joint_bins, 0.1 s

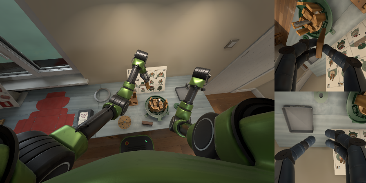R joints 30 13 117 -25 -96 -135, 484 -490 313, 17 3 -98, -14 99 1, 19, tips 0 -18 145, 12 18 147, -12 18 147. L joints -30 41 72 -8 -104 -117, 580 -132 319, -35 -34 -87, 74 46 -48, 6, tips 0 11 144, 12 -12 146, -12 -12 146. Torso joints 740. Base. Head -6 59. Camera 103 -10 950, 51 -5 -86, -10 -99 0

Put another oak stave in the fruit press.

128 128 128 128 128 128 39 128 128 128 128 128 128 128 128 128 118 126 128 116 131 126 0 128 128 128 128 128 128 128 128 128 128 128 128 128 128 128
